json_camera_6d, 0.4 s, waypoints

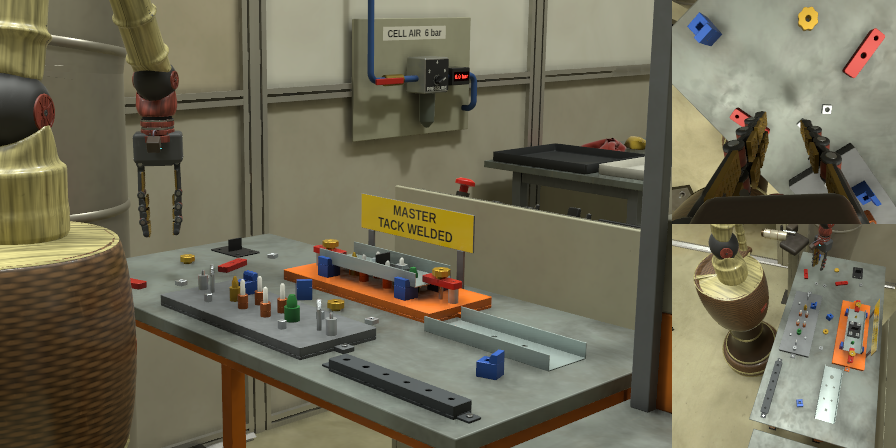R -337 1 2069, 1 98 19, 99 -3 10, 42. Base. Camera 530, 0 -98 -20
{"arm": {"position": [-0.337, 0.001, 2.069], "rotation": [-0.108, -0.188, 0.976, 0.994, -0.029, 0.104], "gripper": 0.042}, "base": [0.000, 0.000, 0.000]}

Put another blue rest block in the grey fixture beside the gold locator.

{"arm": {"position": [-0.426, -0.004, 2.151], "rotation": [-0.609, -0.158, 0.778, 0.793, -0.120, 0.597], "gripper": 0.042}, "base": [0.000, 0.000, 0.000]}
